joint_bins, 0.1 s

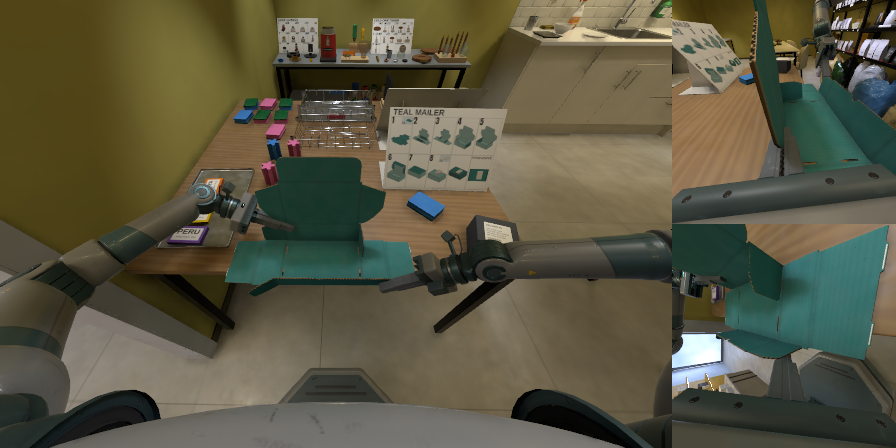R joints 80 64 -120 133 -105 19 -111, 391 -135 815, 7 74 -67, -7 -67 -74, 0. L joints 45 49 -58 91 126 -60 -73, 581 143 847, -5 -91 -42, -99 1 10, 3. Torso joints 679. Base. Head 0 50. Camera 131 0 1400, 64 0 -77, 0 -100 0

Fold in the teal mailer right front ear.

127 126 134 123 144 132 115 0 128 128 128 128 128 128 128 3 128 128 128 128 128 128
